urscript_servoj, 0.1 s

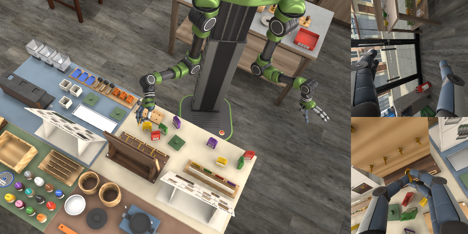R joints 52 -2 113 58 -76 75, 484 -531 1031, 60 -35 -72, -68 -69 -24, 0, tips 0 -6 143, 12 9 147, -12 2 145. L joints 40 -6 127 0 -100 0, 443 523 1060, 67 56 -50, -38 -32 -87, 126, tips 0 75 145, 12 -74 147, -12 -74 147. Torso joints 726. Base. Camera 1331 -444 2602, -49 6 -87, -1 100 8
servoj([0.9085, -0.0389, 1.9659, 1.0076, -1.3188, 1.3104]) # right
rq_move(255) # right
set_thumb([0.000, -0.006, 0.143]) # right
set_index([0.012, 0.009, 0.147]) # right
set_middle([-0.012, 0.002, 0.145]) # right
servoj([0.6957, -0.1055, 2.2103, -0.0004, -1.7495, -0.0012]) # left
rq_move(0) # left
set_thumb([0.000, 0.075, 0.145]) # left
set_index([0.012, -0.074, 0.147]) # left
set_middle([-0.012, -0.074, 0.147]) # left
set_torso([0.726])
set_base([0.000, 0.000, 0.0000])

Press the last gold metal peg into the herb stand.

servoj([0.9625, 0.0307, 1.8531, 1.1539, -1.2192, 1.0427]) # right
rq_move(254) # right
set_thumb([0.000, 0.002, 0.140]) # right
set_index([0.012, -0.002, 0.142]) # right
set_middle([-0.012, -0.002, 0.143]) # right
